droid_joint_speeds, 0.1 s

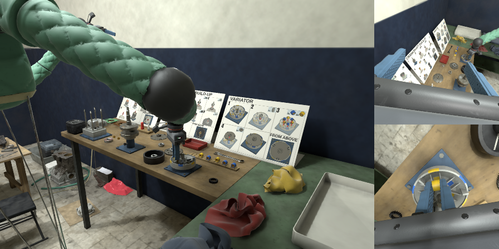R joints 32 64 -63 112 -123 74 -106, 584 -389 66, 0 0 -100, 46 89 0, 14. L joints 31 40 2 112 -79 78 -41, 744 322 600, 35 -89 -30, -94 -33 -13, 110. Torso joints 885. Base. Camera -143 -1101 534, 71 63 -30, 66 -75 -1

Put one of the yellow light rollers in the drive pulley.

[-0.03, -0.03, -0.02, -0.05, -0.04, -0.05, -0.01, 0.93, 0.00, 0.00, 0.00, 0.00, 0.00, 0.00, 0.00, 0.00, 0.000, 0.000, 0.000, 0.00]
